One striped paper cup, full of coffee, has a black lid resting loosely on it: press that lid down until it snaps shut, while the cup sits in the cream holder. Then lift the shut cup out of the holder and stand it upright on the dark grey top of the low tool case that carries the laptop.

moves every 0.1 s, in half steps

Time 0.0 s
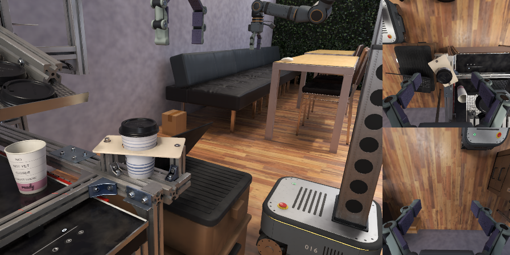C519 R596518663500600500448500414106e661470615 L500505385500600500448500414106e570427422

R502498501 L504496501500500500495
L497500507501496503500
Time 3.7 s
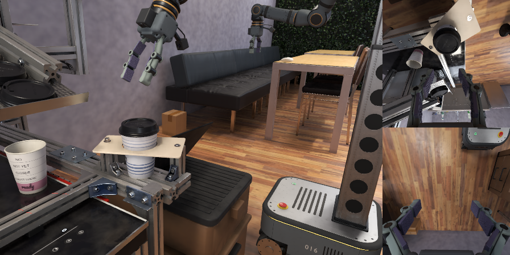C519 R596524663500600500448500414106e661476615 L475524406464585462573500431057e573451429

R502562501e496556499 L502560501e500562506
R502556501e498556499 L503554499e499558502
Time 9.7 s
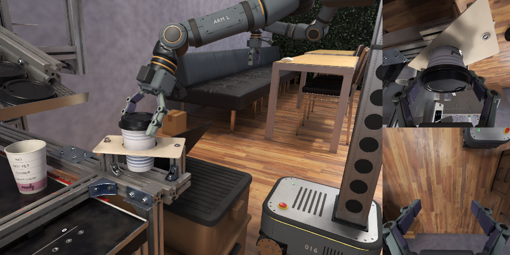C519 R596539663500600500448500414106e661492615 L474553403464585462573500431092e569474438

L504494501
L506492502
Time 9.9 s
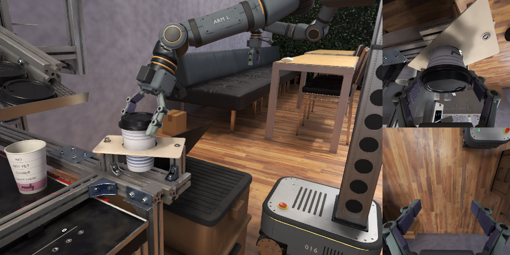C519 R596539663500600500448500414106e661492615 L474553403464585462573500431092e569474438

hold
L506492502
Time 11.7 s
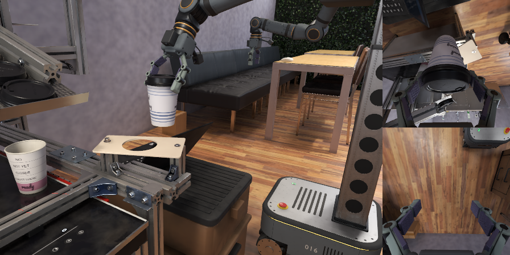C519 R596539663500600500448500414106e661492615 L487534431464585461573500432092e578459421

L598584574
L600596559502496501500
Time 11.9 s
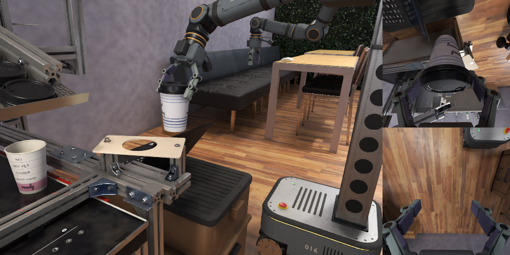C519 R596539663500600500448500414106e661492615 L495541438465585461574500433092e582465422

L600602546
L597608539
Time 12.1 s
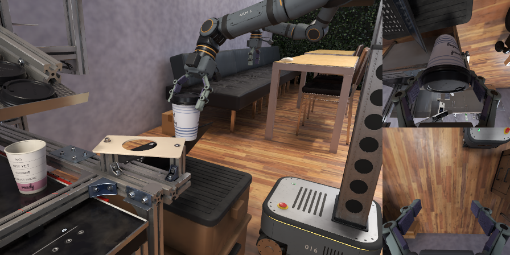C519 R596539663500600500448500414106e661492615 L503549442465585461575500434092e588472424

L592614535
L583620534501498498500
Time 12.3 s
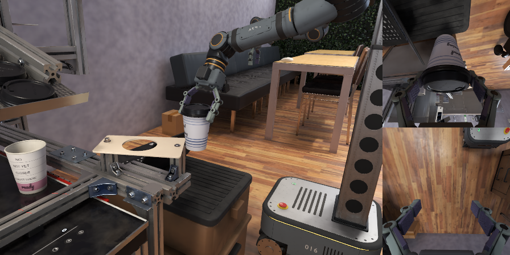C519 R596539663500600500448500414106e661492615 L510559445465585461575500434092e595480428

L576624535
L563628537500496500500
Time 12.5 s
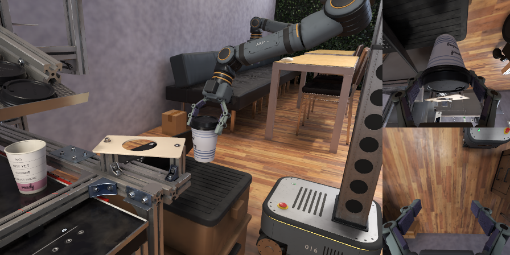C519 R596539663500600500448500414106e661492615 L516569447466585460576500435092e601487434

L552630537
L535624531
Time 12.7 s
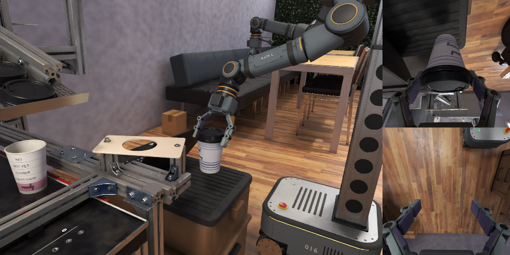C519 R596539663500600500448500414106e661492615 L521580450466585460576500436092e605494442

L524610522
L512586513
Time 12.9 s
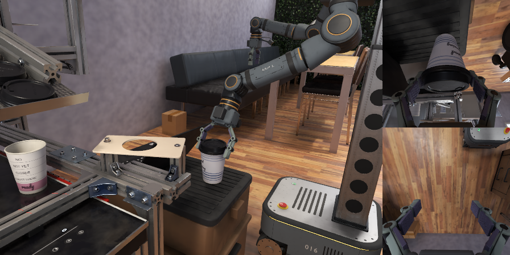C519 R596539663500600500448500414106e661492615 L523590452466585459577500436092e606498450

L506562507
L503540503
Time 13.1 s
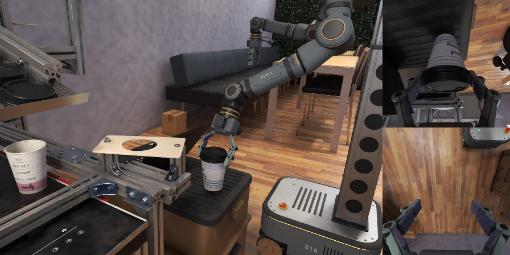C519 R596539663500600500448500414106e661492615 L523596453466585460576500436092e604499454

L502526501
L502514501
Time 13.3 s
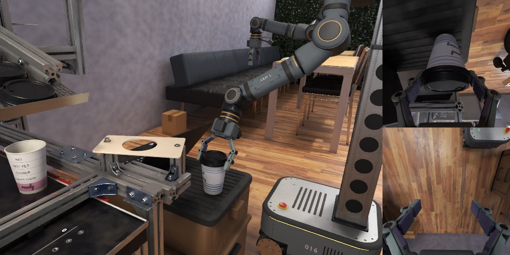C519 R596539663500600500448500414106e661492615 L523599453466585460576500435092e603500456

hold
hold
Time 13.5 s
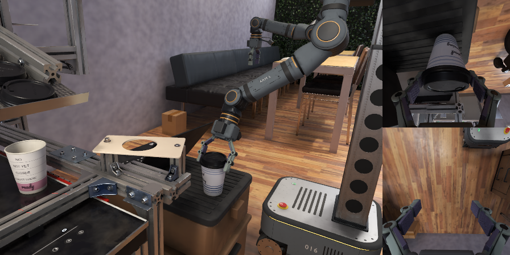C519 R596539663500600500448500414106e661492615 L523600453466585460576500435092e603500457

hold
L501500498500500500514
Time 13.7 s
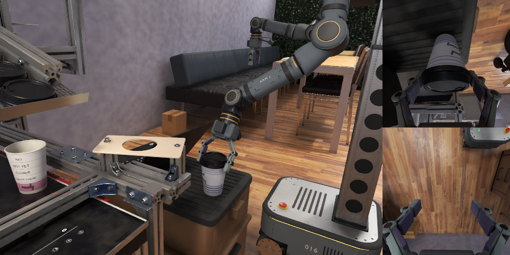C519 R596540664500600500448500414106e661492615 L524600453466585460576500435092e603500457

hold
hold
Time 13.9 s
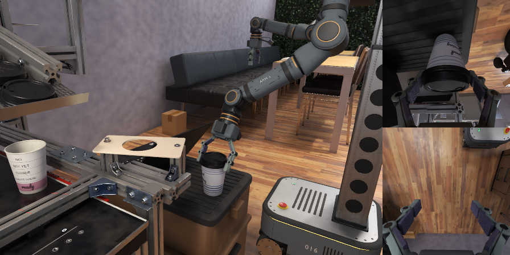C519 R596540664500600500448500414106e661492615 L524600453466585460576500435094e603500457

hold
hold
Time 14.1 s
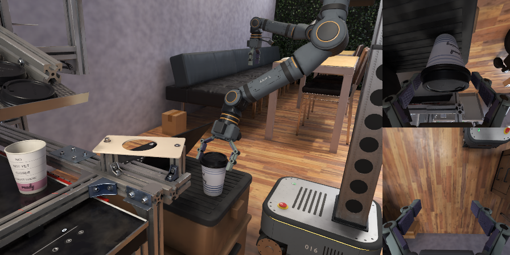C519 R596540663500600500448500414106e661492615 L523600453466585460576500435106e603500457

hold
L501496498
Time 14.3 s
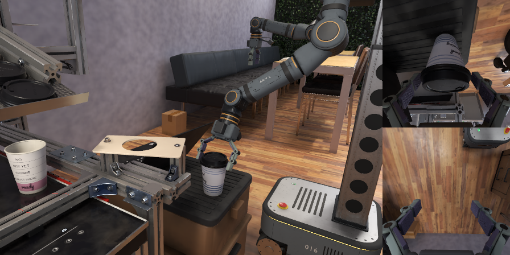C519 R596540663500600500448500414106e661492615 L523600453466585460576500435106e603500457

L501482498
L501462498
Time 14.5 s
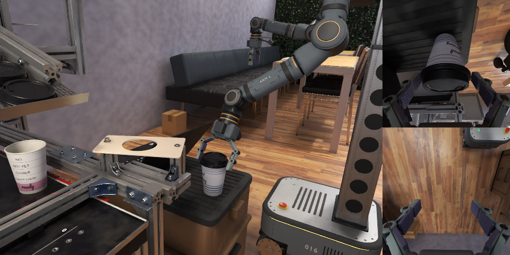C519 R596540663500600500448500414106e661492615 L523600453466585460576500435106e603500456

L500430500
L501406498
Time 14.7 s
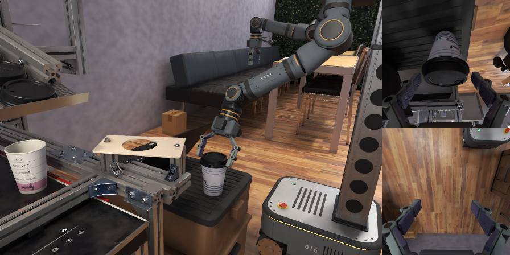C519 R596540663500600500448500414106e661492615 L523595453466585460576500436106e605499453

L501390498
L501388498
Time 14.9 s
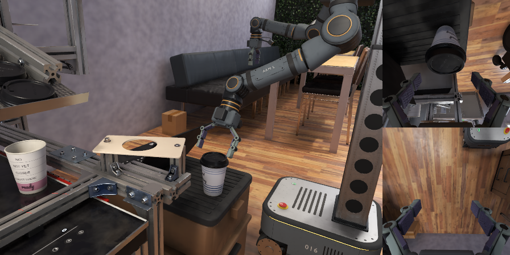C519 R596540663500600500448500414106e661492615 L523587453466585460576500435106e607497447

L500406500
L500428500
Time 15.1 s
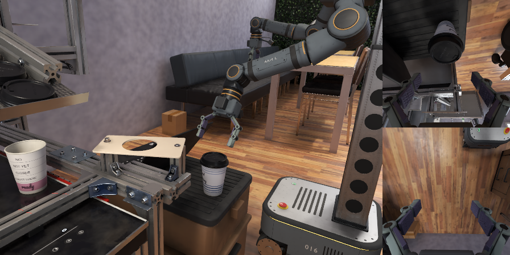C519 R596539663500600500448500414106e661492615 L523578453466585460576501435106e608494442

L503456499
hold
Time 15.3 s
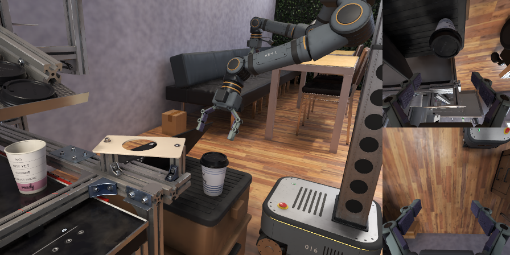C519 R596540663500600500448500414106e661492615 L523574453466585460576500435106e607492439

hold
L501496498500500500500
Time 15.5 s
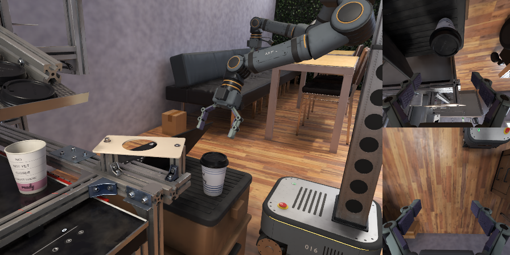C519 R596539663500600500448500414106e661492615 L523573453466585460576500435106e607491438

hold
hold
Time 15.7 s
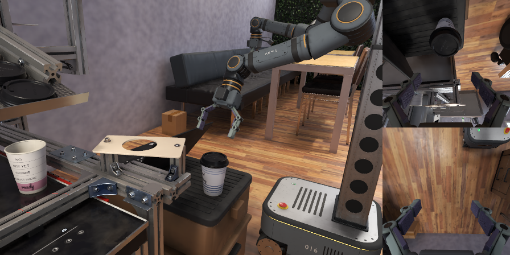C519 R596539663500600500448500414106e661492615 L523573453466585460576500435106e607491438

hold
hold
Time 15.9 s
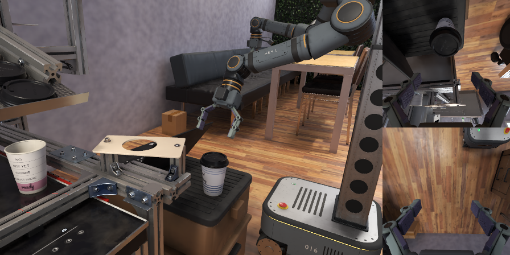C519 R596539663500600500448500414106e661492615 L523573453466585460576500435106e607491438

hold
hold
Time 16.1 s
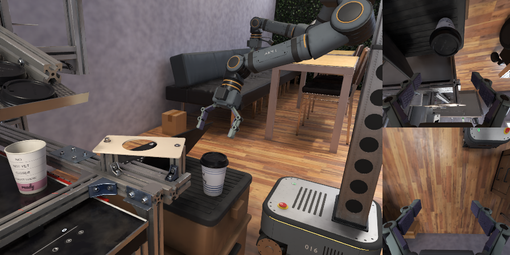C519 R596539663500600500448500414106e661492615 L523573453466585460576500435106e607491438

hold
hold
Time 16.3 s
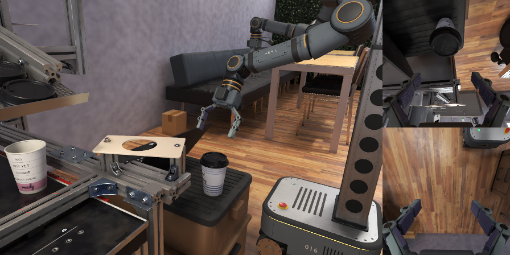C519 R596540663500600500448500414106e661492615 L523573453466585460576500435106e607491438

done
